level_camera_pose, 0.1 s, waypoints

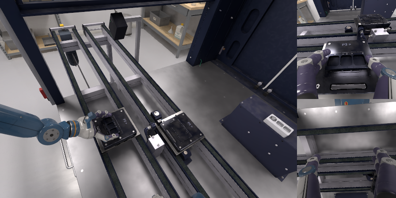R 100 490 -5, 0 100 0, -52 0 86, 126, tips 0 -75 146, 12 74 147, -12 74 147. L -104 571 341, 73 51 46, 48 10 -87, 90, tips 0 56 145, 12 -47 147, -12 -56 146. Camera 759, 8 74 66, 99 -11 0
R525623249500600500448500586126t500500500i500500500m500500500 L474643335573551546548510413090t500500500i500500500m500500500

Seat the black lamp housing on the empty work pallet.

R525623249501600500448500585126 L474643335574550546548510413093t500502500i500497500m500498500
